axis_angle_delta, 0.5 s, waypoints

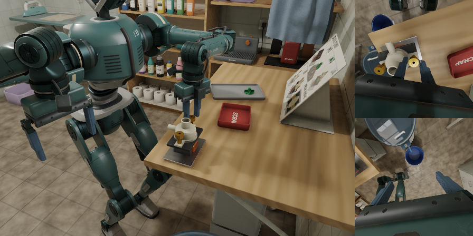R 381 -381 214, 0 0 -100, 0 -100 0, 110. L 426 11 114, 0 -1 -100, 21 98 -1, 33. Base. Camera 857 -560 560, -55 64 -54, 76 65 0

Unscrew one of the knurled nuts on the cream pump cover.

right position: 0.0 0.0 0.0
left position: 0.0 0.1 0.0; rotation: -0.02 0.00 1.00 5.4; gripper: 1.8
base: 0.0 0.0 0.0
